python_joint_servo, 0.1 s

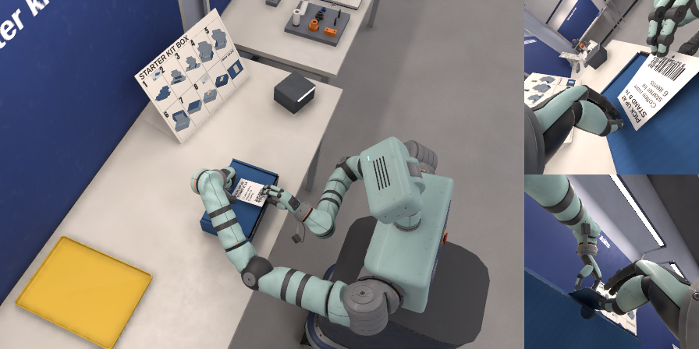R joints 48 21 -65 122 -29 -115 115, 491 -21 909, 93 -4 -37, 35 -17 92, 15, tips 12 24 104, 18 52 105, 4 52 105. L joints 82 19 -25 63 107 -106 -10, 613 -17 889, 0 -3 -100, -3 100 -3, 6, tips 14 -30 104, 17 -50 105, 4 -50 105. Torso joints 144. Base. Camera 234 584 2137, 21 -47 -86, -91 -41 0
right.servo_j([0.846, 0.363, -1.140, 2.123, -0.508, -2.006, 2.007])
right.gripper.move(0.015)
right.move_thumb(0.012, 0.024, 0.104)
right.move_index(0.018, 0.052, 0.105)
right.move_middle(0.004, 0.052, 0.105)
left.servo_j([1.432, 0.326, -0.435, 1.091, 1.867, -1.857, -0.176])
left.gripper.move(0.006)
left.move_thumb(0.014, -0.030, 0.104)
left.move_index(0.017, -0.050, 0.105)
left.move_middle(0.004, -0.050, 0.105)
torso.move(0.144)
base.move(0.000, 0.000, 0.000)

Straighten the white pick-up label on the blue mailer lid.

right.servo_j([0.848, 0.363, -1.139, 2.116, -0.507, -2.002, 2.009])
right.move_thumb(0.013, 0.025, 0.105)
right.move_middle(0.004, 0.051, 0.105)
left.servo_j([1.427, 0.323, -0.433, 1.082, 1.859, -1.850, -0.192])
left.gripper.move(0.013)
left.move_thumb(0.006, -0.023, 0.104)
